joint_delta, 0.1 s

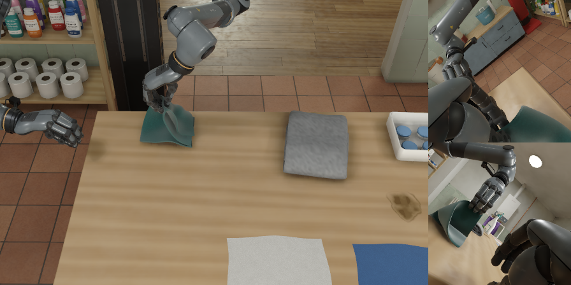R joints 40 26 -27 52 121 -68 -93, 625 -54 917, 9 65 -75, 10 75 66, 22, tips 16 28 124, 25 66 125, 6 66 125, -14 66 121. L joints 26 33 -15 98 72 -94 -56, 546 177 976, 0 4 -100, -1 100 4, 1, tips 17 -37 123, 24 -55 125, 6 -55 125, -13 -48 121. Torso joints 757. Camera 1507 310 1803, -70 0 -71, 0 100 0

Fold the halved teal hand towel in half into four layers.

R500500500501500501501501t500499500i500500500m500500500r500500500 L481505545507536503494499t504473488i499517493m500510495r500499500
